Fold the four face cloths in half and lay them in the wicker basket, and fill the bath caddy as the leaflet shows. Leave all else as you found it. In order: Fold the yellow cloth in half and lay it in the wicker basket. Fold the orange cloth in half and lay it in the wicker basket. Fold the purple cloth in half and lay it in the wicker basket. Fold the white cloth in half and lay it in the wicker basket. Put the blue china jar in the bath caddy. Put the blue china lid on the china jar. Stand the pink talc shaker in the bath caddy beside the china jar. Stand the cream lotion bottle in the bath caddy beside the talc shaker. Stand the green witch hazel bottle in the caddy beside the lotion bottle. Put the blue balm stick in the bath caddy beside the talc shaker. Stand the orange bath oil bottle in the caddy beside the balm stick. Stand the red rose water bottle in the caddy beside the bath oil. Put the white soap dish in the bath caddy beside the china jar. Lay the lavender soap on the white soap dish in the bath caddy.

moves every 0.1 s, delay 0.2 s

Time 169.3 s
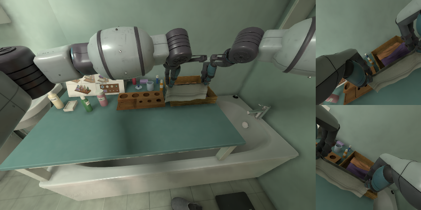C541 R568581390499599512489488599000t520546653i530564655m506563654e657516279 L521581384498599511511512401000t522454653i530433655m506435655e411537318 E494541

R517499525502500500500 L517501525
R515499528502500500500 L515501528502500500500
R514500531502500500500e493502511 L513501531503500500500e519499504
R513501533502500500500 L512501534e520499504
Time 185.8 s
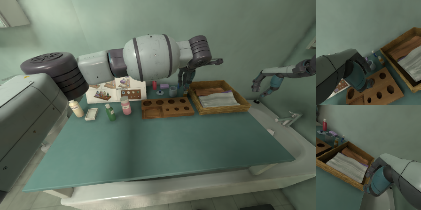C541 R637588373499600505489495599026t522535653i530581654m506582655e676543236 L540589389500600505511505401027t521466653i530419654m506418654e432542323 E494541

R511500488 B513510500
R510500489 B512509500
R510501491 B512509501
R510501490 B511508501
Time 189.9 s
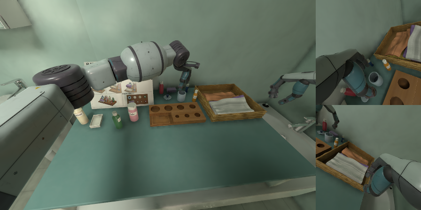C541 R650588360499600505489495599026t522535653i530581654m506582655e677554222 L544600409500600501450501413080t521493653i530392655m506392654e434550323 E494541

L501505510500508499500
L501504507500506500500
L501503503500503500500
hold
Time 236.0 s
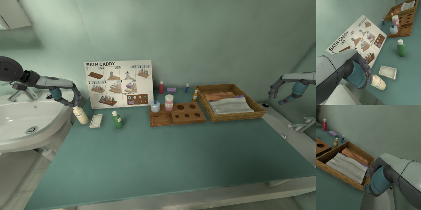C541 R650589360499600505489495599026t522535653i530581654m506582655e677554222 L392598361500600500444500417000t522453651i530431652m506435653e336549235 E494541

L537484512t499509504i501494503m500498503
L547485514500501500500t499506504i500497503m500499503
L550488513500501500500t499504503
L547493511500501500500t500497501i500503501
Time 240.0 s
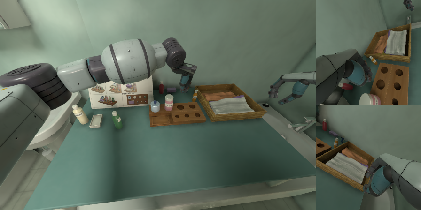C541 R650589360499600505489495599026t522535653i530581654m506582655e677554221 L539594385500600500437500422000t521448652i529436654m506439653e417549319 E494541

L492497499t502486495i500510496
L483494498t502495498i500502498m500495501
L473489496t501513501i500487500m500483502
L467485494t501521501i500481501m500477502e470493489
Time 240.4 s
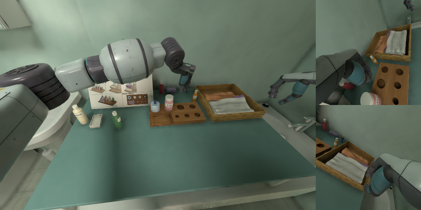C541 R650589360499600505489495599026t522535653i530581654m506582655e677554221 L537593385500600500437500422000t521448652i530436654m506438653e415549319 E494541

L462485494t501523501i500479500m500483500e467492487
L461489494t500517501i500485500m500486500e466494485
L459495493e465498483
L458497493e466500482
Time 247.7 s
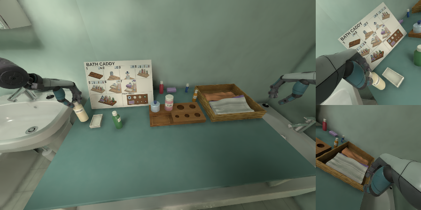C541 R650589360499600505489495599026t522535653i530581654m506582655e677554222 L392599362502600502480502402011t521459653i530422654m506433654e336549232 E494541

L500493500501485500500e501498504
L500493500500484500500
L500492501500484500500
L501492501501484500500
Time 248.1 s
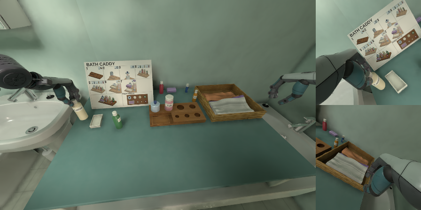C541 R650589360499600505489495599026t522535653i530581654m506582655e677554222 L392596362501600504503504400011t520459653i530422654m506433653e336547233 E494541

L501492501501485500500
L500494500500488500500
L500496500500491500500
Lt504484495i500513496m501503499
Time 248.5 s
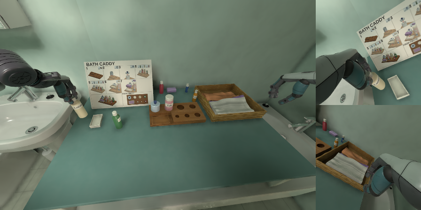C541 R650588360499600505489495599026t522535653i530581654m506582655e677554222 L392592362501600505526504404011t520459653i530422654m506433653e337547236 E494541

hold
L500499500500500501500
hold
hold
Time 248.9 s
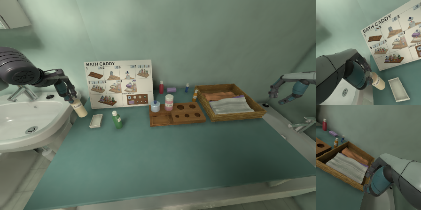C541 R650588360499600505489495599026t522535653i530581654m506582655e677554222 L392592362501600505534504406011t521459653i530422654m506433653e337548237 E494541

L510499502500502500500
L520497505500505500500
L532495508500508500500e506499519
L540493510500510500500e508498524
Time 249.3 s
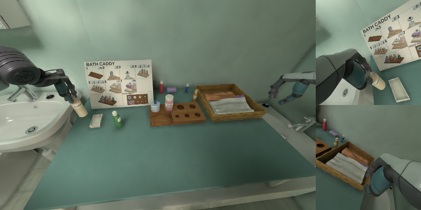C541 R650588360499600505489495599026t522535653i530581654m506582655e677554222 L394591363501600505533505406011t521459653i531422654m506434653e337548238 E494541

L544493510500511500500e510499527
L544496508499510500500m500502499e511500528
L545497507500509499500
L546498506500509499500
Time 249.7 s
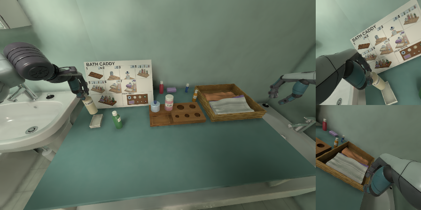C541 R650588360499600505489495599026t522535653i530581654m506582655e677554222 L407589366501600505522505403011t521459653i531422654m506434653e341548248 E494541

L546498504500509500500
L546499503500508500500e514501527
L544500503500508499500e514500525
L542500503500508499500e515501524
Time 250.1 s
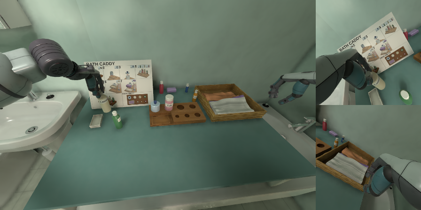C541 R650588360499600505489495599026t522535653i530581654m506582655e677554222 L429588369502600504507504400011t521459653i531422654m506434653e346549260 E494541

L541500502500508500500e516502525
L542500501501507500500e517501525
L544500497500507499500e516502523
L546498492500507499500e518501523
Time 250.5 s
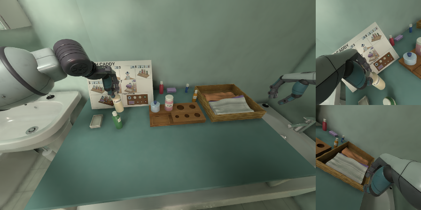C541 R650589360499600505489495599026t522535653i530581654m506582655e677554222 L447588370502600504495504400011t521459653i531422654m506434653e353549271 E494541

L545500487500507500500e518502522
L545500484501506500500t504484495i498513496m500501500e519501522
L543500484500506499500e519501521
L542499487500507499500e520501521
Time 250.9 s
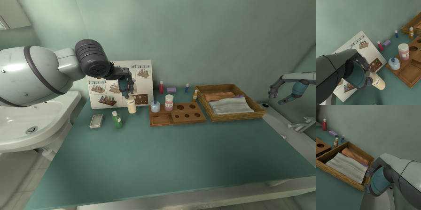C541 R650589360499600505489495599026t522535653i530581654m506582655e677554222 L466589368503600504485504401011t521459653i531422654m506434653e360550281 E494541

L542499492500507500500e523500523
L544500497500507500500e526500525
L546499501500507500500e531500527
L546499503500507499500e533501526
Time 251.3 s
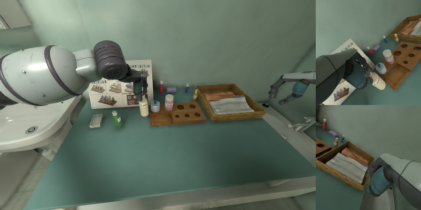C541 R650588360499600505489495599026t522535653i530581654m506582655e677554222 L484588362503600504476505403011t522459653i530421654m506434653e369550291 E494541

L546499504500507499500e534501525
L545501506500506500500e534501524
L545501505500506500500e535501523
L544501504501507499500e534501520
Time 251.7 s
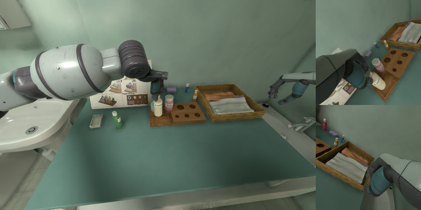C541 R650589360499600505489495599026t522535653i530581654m506582655e677554222 L501588363504600503467504406011t522459653i530421654m506434653e382550302 E494541

L542502504501508499500e531502517
L540502508500509499500e532501516
L539503519500511499500
L536503531501512499500
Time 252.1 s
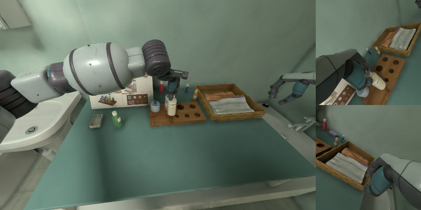C541 R650589360499600505489495599026t522535653i530581654m506582655e677554222 L522589365504600503457504410011t522459653i529421654m506434654e397550311 E494541

L525505534501511499500
L514507530500509499500
L504506523500506499500
L500504516e504502501
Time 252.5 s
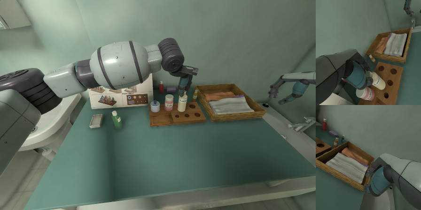C541 R650589360499600505489495599026t522535653i530581654m506582655e677554221 L537591376504600502442504418011t522459653i529421654m506434654e410552317 E494541

L498505512e503500501
L498507510t502484495i500515495
L499506507
L499504504
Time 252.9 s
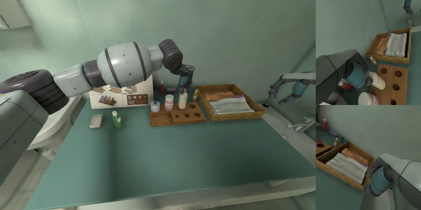C541 R650589360499600505489495599026t522535653i530581654m506582655e677554222 L538593384505600501438504422011t522459653i529421654m506434654e414553318 E494541

L499501501501500500500
hold
hold
hold
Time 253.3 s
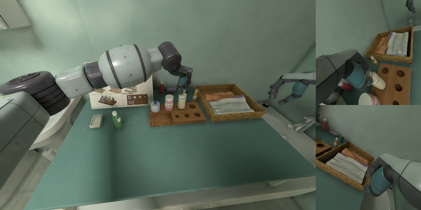C541 R650589360499600505489495599026t522535653i530581654m506582655e677554221 L538595386505600502438505421011t522459653i530422654m506434654e414554318 E494541

L501501500501500501500
L501501499503500501500
L501501498503500501500
L501501498503500501500
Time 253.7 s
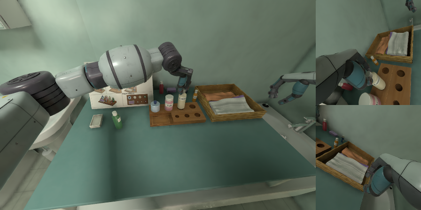C541 R650589360499600505489495599026t522535653i530581654m506582655e677554222 L538595386505600503438505422011t521459653i530422654m506434654e414554318 E494541

hold
Lm500500501
hold
hold
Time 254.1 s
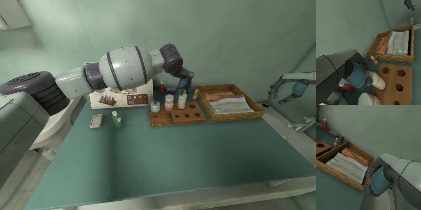C541 R650589360499600505489495599026t522535653i530581654m506582655e677554222 L539596385503600507438507422011t521459653i530422654m506434654e414554318 E494541

L499500500
L499501500
L499502500
L499503500
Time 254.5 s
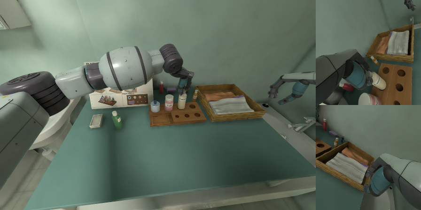C541 R650589360499600505489495599026t522535653i530581654m506582655e677554222 L538596386503600507438507422011t521459653i530422654m506433655e414554318 E494541

L499503500
L500503500
L500503500
L500503499
